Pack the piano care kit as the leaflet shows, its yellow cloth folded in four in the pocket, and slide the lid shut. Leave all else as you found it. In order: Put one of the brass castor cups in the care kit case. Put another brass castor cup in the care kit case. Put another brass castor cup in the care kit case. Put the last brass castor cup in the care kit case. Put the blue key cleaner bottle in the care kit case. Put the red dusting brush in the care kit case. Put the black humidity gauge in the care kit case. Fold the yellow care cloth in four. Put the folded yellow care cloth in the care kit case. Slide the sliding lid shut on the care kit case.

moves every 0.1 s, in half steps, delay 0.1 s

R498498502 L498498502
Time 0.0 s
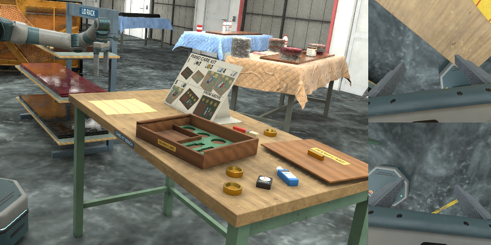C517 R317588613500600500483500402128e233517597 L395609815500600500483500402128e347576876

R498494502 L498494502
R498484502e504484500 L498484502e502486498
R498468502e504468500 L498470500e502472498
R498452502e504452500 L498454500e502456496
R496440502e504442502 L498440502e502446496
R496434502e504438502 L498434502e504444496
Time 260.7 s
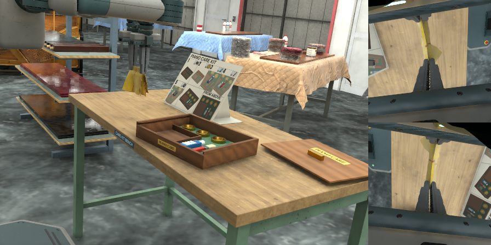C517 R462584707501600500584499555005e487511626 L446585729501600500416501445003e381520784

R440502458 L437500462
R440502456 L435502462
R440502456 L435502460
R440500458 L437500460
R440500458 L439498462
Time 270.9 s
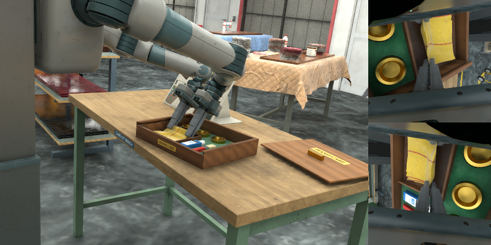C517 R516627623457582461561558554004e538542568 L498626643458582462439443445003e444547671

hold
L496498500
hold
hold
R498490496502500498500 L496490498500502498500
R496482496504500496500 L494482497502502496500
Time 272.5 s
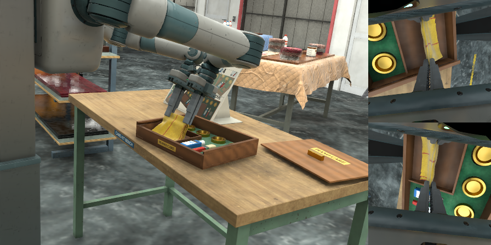C517 R513612620469591472568542560004e549533558 L494612640469591472432458440003e435539682

R480448478513500485500e523462474 L478448480513500487500
R478450474513500485500e521464474 L476448478513500487500
R476452474511500485500e519466474 L474450477513500485500
R474454473511500487500e516466477 L472452477511500485500
R470454473511500487500 L468454475511500487500
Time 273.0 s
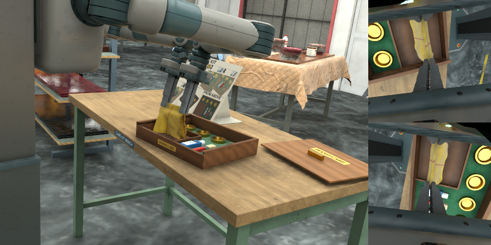C517 R508601615479596481572528563004e554524551 L490601636480596481428472436003e429533688

R467452469511500487500 L467454471511500489500
R465452467511500487500 L463454468513500489500
R463454464509500487500 L461456466513500489500e493470511
R461460462509500489500 L457460464511500489500
R459466462509500489500 L455466464509502489500
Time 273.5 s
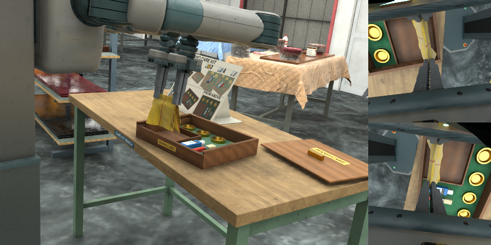C517 R501592609489599490574515565004e557517547 L483592630489599490426486434003e426527691

R457476462509500489500 L455476464509502491500
R456484460507500491500 L455486464509500493500
R454492459507500491500 L455494464509500493500
R452500459505500492500 L454498459507500493500
R452504459505498492500 L454500459507500493500
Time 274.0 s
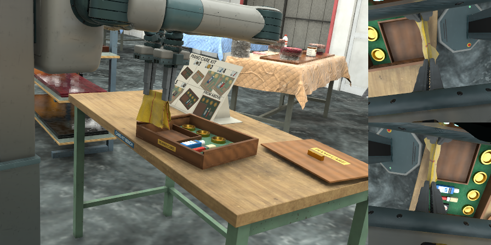C517 R492588601496600497575505566004e557514547 L474588622497600496425495434003e425525692

R454506459505500494500 L454502459507500495500
R461506464503500494500 L459506462
R467510469 L467510469
R472520473 L474520475
R478532478500500500500 L478530480
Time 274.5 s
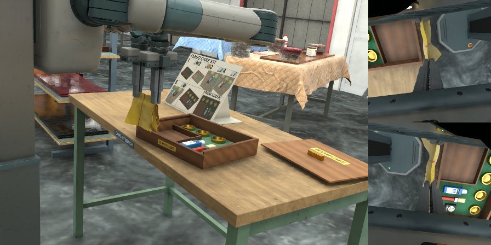C517 R483589594500600499575500566004e555515551 L465590614500600500425500434003e428527690

R483538484 L483538484
R491538489 L489540491
R494534495 L494536495
R498530500 L498532502
R502528502 L502526504
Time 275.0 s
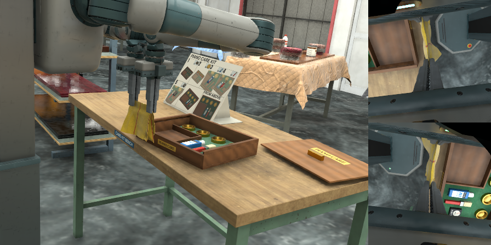C517 R481597591500600499575500566004e554522551 L463598612500600500425500434003e427533688

R504524502 L502522504
R504516500 L502514502
hold
hold
hold
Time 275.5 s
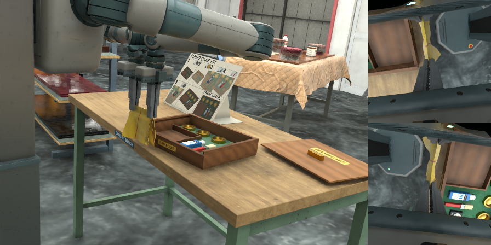C517 R482601592500600499575500566004e554525550 L464601613500600499425500434003e426536688

hold
R502502502 L500502502
R506506505 L504506504
R507510507498500502500 L507510507500500502500
R509512507 L509510509498500502500
R511510509498500504500 L511510511498500504500
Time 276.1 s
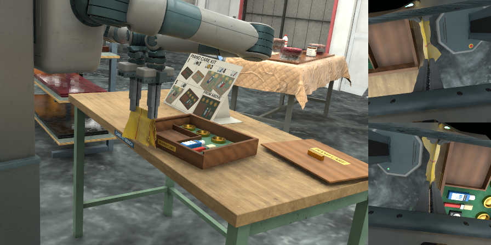C517 R482602593500600499575500566004e554526550 L464602613500600499425500434003e426536688

R513508509498500504500e505498488 L511508511496500504500
R513506511495500506500e505494490 L513508513495500506500
R515506513493500505500 L513506513493500505500
R517504516493500507500 L517504516493500507500
R517504516493500509500 L519504516493500509500
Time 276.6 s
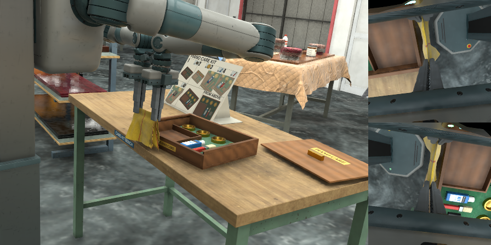C517 R485605596496600496575506566004e555526548 L467605616496600496425494434003e424537689

R519504516491500509500 L521504516491500509500
R521506516489500511500 L521504516491500511500
R522506518489500511500 L520506518491500511500
R522506520489500513500 L520506520489500511500
R524506520489500513500 L520506520489500513500
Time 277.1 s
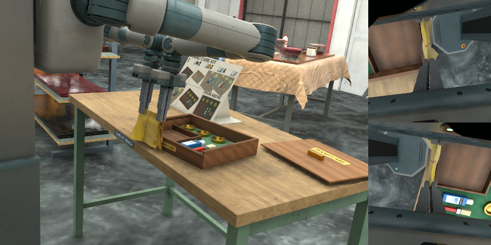C517 R489606599489599489574515565004e555526547 L471606620489599490426485435003e423536690

R524506520489500513500 L520506520489500513500
R522508518489500513500 L520508520489500513500
R523510516489500511500 L520512520489500513500
R521514516489500511500 L518514520489500513500
R520516518489500511500 L518518518489500513500
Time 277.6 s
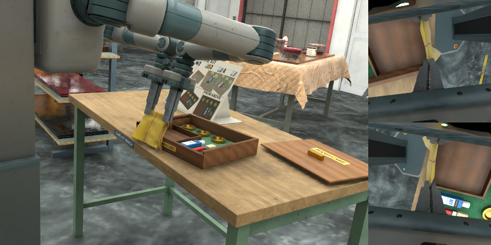C517 R495608604478596480572530563004e555528547 L477608625479596480428471437003e424537689

R518520518489500513500 L518520518491500511500
R519522516489500511500 L518522518491500511500
R519522514491500511500 L517524516491500511500
R517522514491500509500 L515524515491500511500
R517524514491500509500 L515524515491500511500
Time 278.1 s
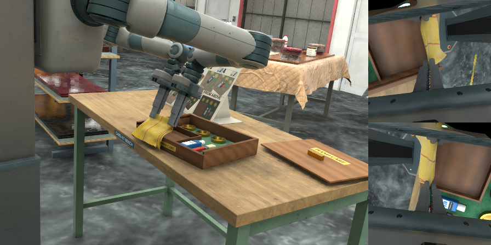C517 R500613608469591472568541560004e552532550 L481613629470591472432459440003e427540686

R517526514491500509500 L516524518493500509500
R519526514491500509500 L517524516493500509500
R517524514493500507500 L517524516493500507500
R517524514493500505500 L515524515493500507500
R517522514495500506500 L517522516495500506500
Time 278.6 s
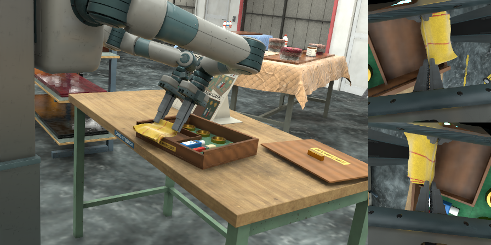C517 R504618612462586466565550557004e549537555 L485618632463586466435450443003e431544682

R517520514495500506500 L517522516497500506500
R517518514496500504500 L517520516498500504500
R517516512496500504500e481506528 L517518516498500504500e528502481
R515514513 L514514517
R517510514498500502500 L516510518498500502500
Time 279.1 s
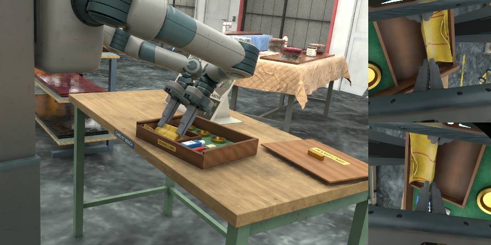C517 R507623615459583463563555555004e545540559 L489623636459584463438445445003e436546678

R517506514 L516506518500500502500
R519504512 L517506516
R519504512498498500500 L517504516500502502500
R517504512 L515504515
R515504513 L515502515
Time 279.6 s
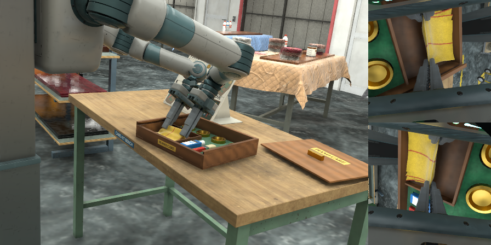C517 R511625618458582463562557554004e543541563 L493625639458582462438443445003e440546675

R515502513 L513502513
R515502511500500500500 L513500513
R513500511 L511498511
R511500509 L511498511
hold
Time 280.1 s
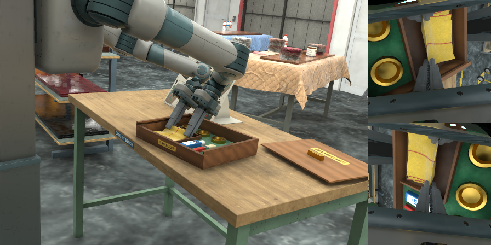C517 R515626622457582462561557554004e540541567 L497626642458582462438443446003e443546672

hold
R500498498
hold
hold
R498498498500500500514 L498498500500500500514
R498498498500500500510 L498498500500500500511
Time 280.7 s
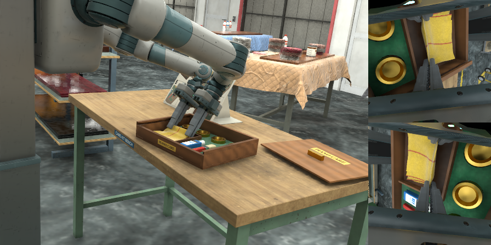C517 R516626623457582462561557554004e539541568 L498626643458582462438443446003e445546671

hold
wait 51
R496498500
hold
hold
hold
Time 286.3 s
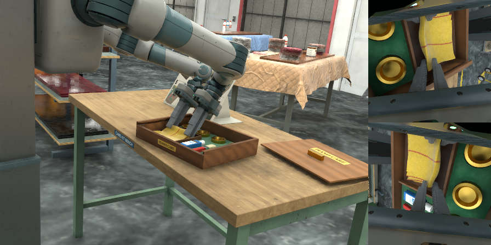C517 R516626623457582462561557554014e539541568 L498626643458582462438443446014e445546671

R502492502 L502494502
R508486505 L508488505
R513480509 L511482509
R515476511 L513476511
R517472516 L517474516
R516470518500500498500 L519470516502500498500
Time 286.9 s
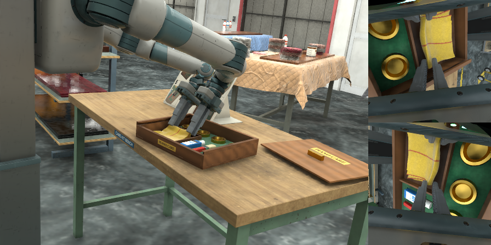C517 R518623625457582462561557554014e539540569 L500623645458582462438443446014e446544671

R516466518503500494500 L519464516504500496500
R517462516507500493500 L517458516507500493500
R515456513511500487500e521460490 L515454513511500487500
R515452507516500481500 L511452511516500481500e480460536
R514448501520500476500 L505448513520500478500
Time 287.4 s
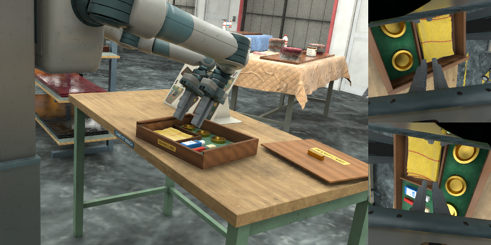C517 R522617628461585465564553556014e540535570 L504617649461585465436447444014e447539672

R513446495525500474500 L497446514523500474500
R509444489525500474500 L489444515523500472500
R510444483522500476500 L485444513523500474500
R508446479520500478500 L481446510520498476500
R506450476520500480500 L479450506518498478500
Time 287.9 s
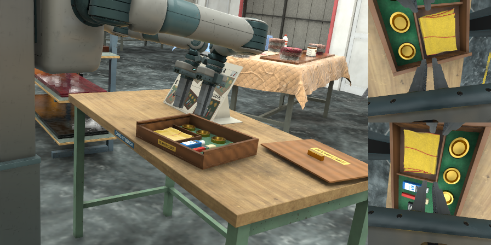C517 R525605628478595480572530563014e550523559 L504605652478596480428470437014e436529684

R502454476518500480500 L478452504518500480500
R500458476518500482500 L476456502516500481500
R498460478516500483500e517464465 L478460498516500483500e468470523
R496464480513500485500 L478464496513500485500
R491468485511500487500 L482468494511500487500
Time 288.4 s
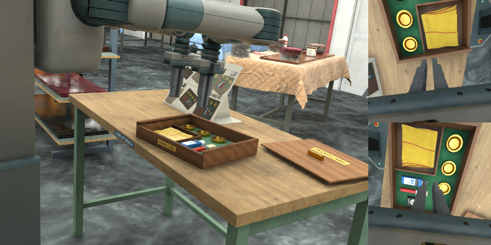C517 R526595623495600495575508566014e557514547 L499595653495600495425493434014e426523692

R491474489509500491500 L484474495509500491500
R493482493 L490484495505500494500
R496490496502500498500
L498496498
hold
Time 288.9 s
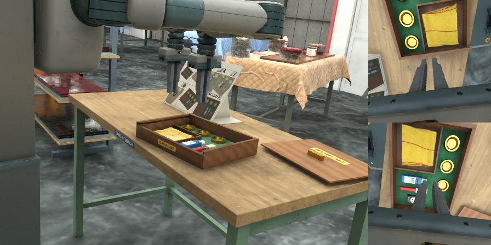C517 R525591621500600500575500566014e558510544 L497591652501600500425500434014e422519694

hold
hold
B506500500
B517500500
B528500500
B536500500
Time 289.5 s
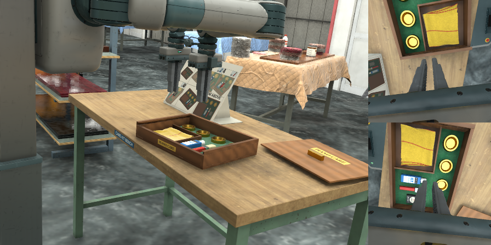C517 R526590622501600500575500566014e561510546 L498590654501600500425501434014e425519696

B540500500
B540500501
B536500501
B528500500
B518500500
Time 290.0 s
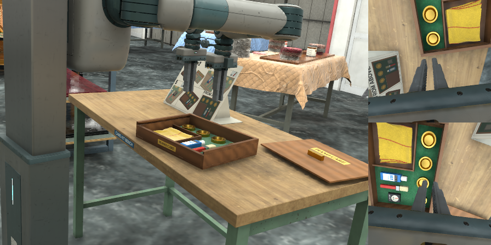C517 R543591637500600499575501566014e576510560 L514591669500600499425500433014e439519709

hold
hold
hold
hold
hold
